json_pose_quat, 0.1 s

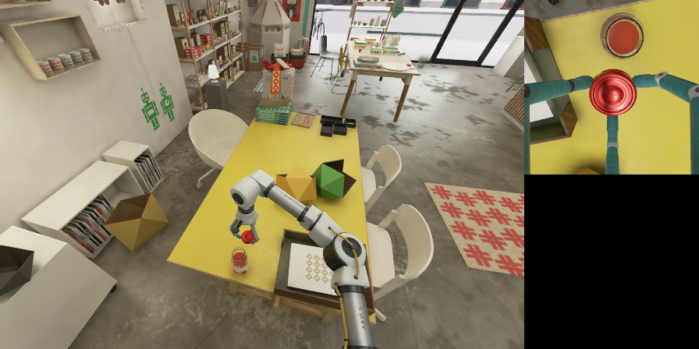R 657 -11 950, 1 0 -100, 89 46 1, 53, tips 0 -32 198, 29 18 199, -27 17 199. Base. Head -7 43. Camera 187 -14 1767, 72 -9 -69, -12 -99 0
{"arm": {"position": [0.657, -0.011, 0.950], "rotation": [0.002, 0.518, 0.855, 0.003], "gripper": 0.053, "thumb": [0.000, -0.032, 0.198], "index": [0.029, 0.018, 0.199], "middle": [-0.027, 0.017, 0.199]}, "base": [0.000, 0.000, 0.000], "head": [-0.121, 0.759]}

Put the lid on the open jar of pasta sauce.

{"arm": {"position": [0.651, -0.004, 0.944], "rotation": [-0.010, 0.518, 0.855, 0.007], "gripper": 0.038, "thumb": [0.001, -0.003, 0.191], "index": [-0.024, -0.007, 0.173], "middle": [0.025, -0.005, 0.175]}}
